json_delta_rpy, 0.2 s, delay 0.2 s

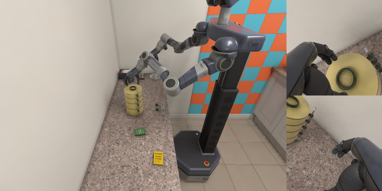R 454 -202 321, 0 0 -100, 99 17 0, 83, tips 15 -2 124, 24 96 126, 7 96 125, -10 40 66, -21 39 60. L 605 28 276, 0 0 -100, -99 -17 0, 69, tips 14 -5 124, 24 -88 125, 7 -89 125, -10 -40 66, -21 -39 60. Base. Camera 474 1012 872, 4 -81 -58, -100 -3 -3

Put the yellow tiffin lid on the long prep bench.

{"right": {"grip": 0.86}, "left": {"position": {"x": -0.2, "y": -0.4, "z": -11.6}, "rotation": {"roll": 0.0, "pitch": 0.3, "yaw": 0.2}, "grip": 0.68, "thumb": {"thumb_x": -0.4, "thumb_y": 1.5, "thumb_z": 0.0}}}
